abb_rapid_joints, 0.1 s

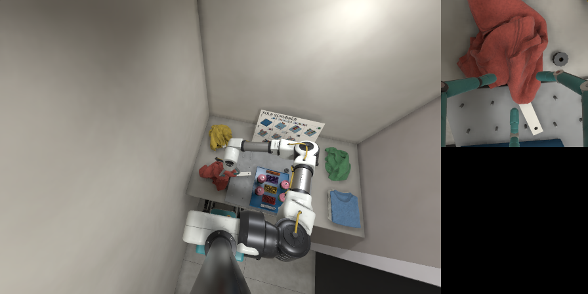R joints 74 22 -110 100 -111 68 -54, 365 6 870, 0 0 -100, 75 -66 0, 71, tips 0 -40 199, 40 23 199, -35 20 199. Torso joints 529. Base. Camera 34 4 2030, 40 7 -92, 16 -99 0
MoveAbsJ [74.1,22.0,-110.3,100.4,-110.8,68.0,-53.5], vmax, fine, tool0;
g_MoveTo 71.4;
Set_thumb [0.0,-40.0,199.4];
Set_index [40.1,23.0,199.4];
Set_middle [-34.8,20.0,199.3];
Set_torso [528.7];
Set_base [0.0,0.0,0.0];

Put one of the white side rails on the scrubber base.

MoveAbsJ [73.1,23.1,-108.8,100.8,-111.5,69.0,-43.5], vmax, fine, tool0;
g_MoveTo 71.7;
Set_thumb [0.0,-40.4,199.4];
Set_index [40.4,23.0,199.6];
Set_middle [-35.1,20.1,199.4];
Set_base [0.0,-0.1,0.0];
